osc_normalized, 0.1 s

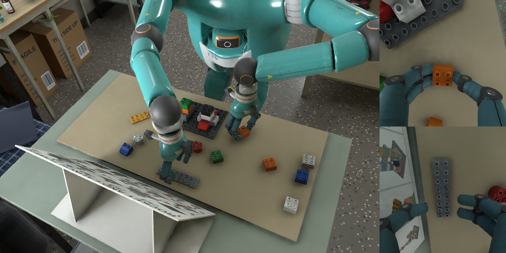R 639 29 55, 0 0 -100, -100 6 0, 42, tips 0 -30 129, 12 29 131, -12 29 131. L 423 156 29, 0 0 -100, -82 57 0, 27, tips 0 22 145, 12 -22 147, -12 -22 147. Base. Camera 1056 305 784, -59 -31 -75, -38 92 -8

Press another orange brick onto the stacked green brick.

[0.000, 0.000, 0.000, 0.000, 0.000, 0.000, 0.33, 0.000, 0.000, 0.000, 0.000, 0.000, 0.000, 0.000, 0.000, 0.000, 0.000, 0.000, 0.000, 0.000, 0.000, 0.000, 0.81, 0.000, 0.000, 0.000, 0.000, 0.000, 0.000, 0.000, 0.000, 0.000, 0.000, 0.000, 0.000]
